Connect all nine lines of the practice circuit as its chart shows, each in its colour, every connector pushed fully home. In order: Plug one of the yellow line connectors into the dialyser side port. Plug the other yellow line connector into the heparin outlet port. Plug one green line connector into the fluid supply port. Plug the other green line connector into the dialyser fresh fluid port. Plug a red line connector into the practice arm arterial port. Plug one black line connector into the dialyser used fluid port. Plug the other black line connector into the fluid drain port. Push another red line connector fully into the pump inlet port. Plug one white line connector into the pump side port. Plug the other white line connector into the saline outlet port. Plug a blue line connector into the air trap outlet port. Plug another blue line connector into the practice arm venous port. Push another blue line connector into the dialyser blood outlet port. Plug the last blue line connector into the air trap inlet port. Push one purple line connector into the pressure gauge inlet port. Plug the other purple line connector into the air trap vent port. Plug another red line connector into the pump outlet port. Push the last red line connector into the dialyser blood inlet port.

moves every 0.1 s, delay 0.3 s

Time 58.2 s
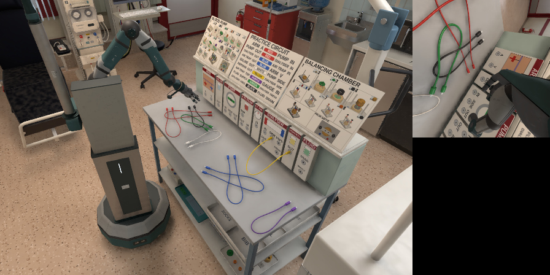C540 R485740617575553460522537590040t515509616i515584617m506543575e402621601

hold
hold
hold
R504505494504505499500
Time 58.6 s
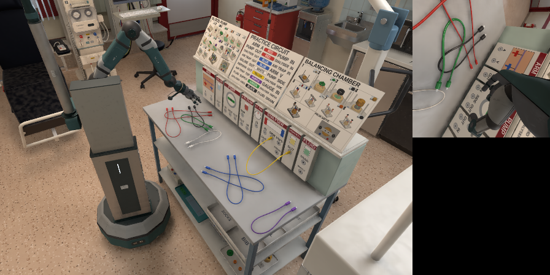C540 R486740616574553459523537590040t515509616i515584617m506543575e402621601

R509510488508509499500
R511512485510512499500
R512512484511512498500
R512513483511513498500
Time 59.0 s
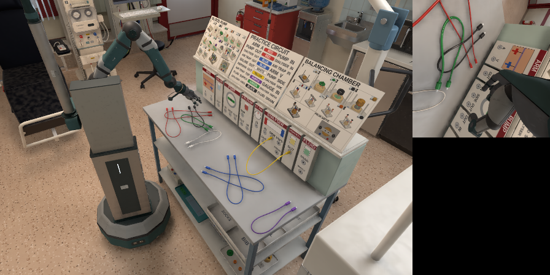C540 R488743613571556457531530590040t515509616i515584617m506543575e405623600

R512516483512512498500
R512521484512512498500
R512526484511512498500
R511533485510510498500
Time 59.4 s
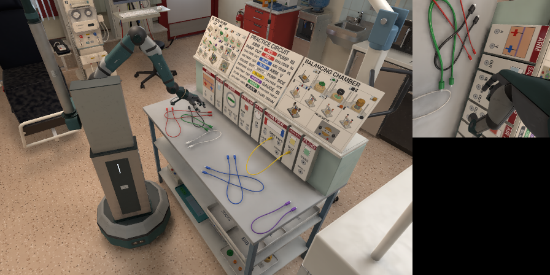C540 R493748606565561454547516587040t515509616i515584617m506543575e411628598

R509539488509508498500
R506540492505505498500
R503537496502502499500
R500529499
